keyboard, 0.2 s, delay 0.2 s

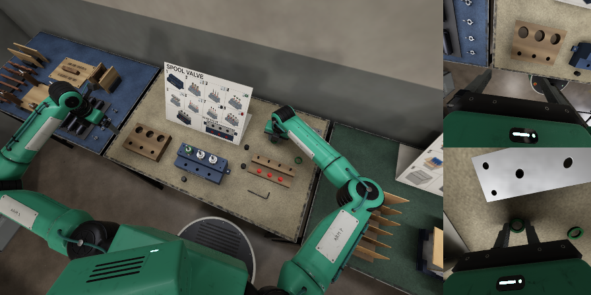R 195 918 431, 0 100 0, 92 0 -40, 33. L -530 710 411, 0 100 0, 91 0 -40, 110. Base. Camera 942, -6 92 39, 100 7 0

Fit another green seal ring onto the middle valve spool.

R> r6 x33
